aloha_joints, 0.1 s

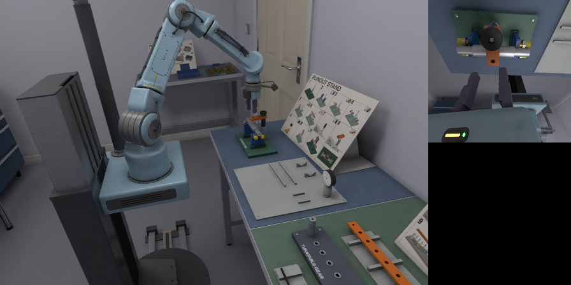R joints -50 36 -40 107 16 56 145, 512 179 168, 0 0 -100, 25 -97 0, 37. Torso joints 537. Base. Camera 165 -891 611, 13 88 -46, 98 -19 -8
[-0.878, 0.635, -0.706, 1.867, 0.282, 0.979, 2.525, 0.51, 0.537, 0.000, 0.000, 0.000]

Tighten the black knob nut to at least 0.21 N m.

[-0.818, 0.612, -0.620, 1.859, 0.220, 0.957, 2.296, 0.51, 0.537, 0.000, 0.000, 0.000]
